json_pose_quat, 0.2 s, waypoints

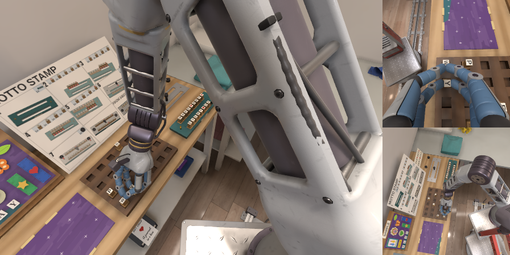R 456 384 38, -50 28 -82, 48 88 0, 0, tips 18 -7 147, 18 6 147, -18 15 147, -18 -11 147. Base. Head 2 52. Camera 278 193 578, 61 2 -79, 4 -100 0
{"arm": {"position": [0.456, 0.384, 0.038], "rotation": [0.291, -0.237, -0.924, -0.075], "gripper": 0.000, "thumb": [0.018, -0.007, 0.147], "index": [0.018, 0.006, 0.147], "middle": [-0.018, 0.015, 0.147], "ring": [-0.018, -0.011, 0.147]}, "base": [0.000, 0.000, 0.000], "head": [0.040, 0.910]}

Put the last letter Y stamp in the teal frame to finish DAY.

{"arm": {"position": [0.456, 0.384, 0.039], "thumb": [0.018, 0.008, 0.139], "index": [0.018, -0.016, 0.134], "middle": [-0.018, -0.012, 0.135], "ring": [-0.018, 0.015, 0.134]}, "head": [0.042, 0.910]}
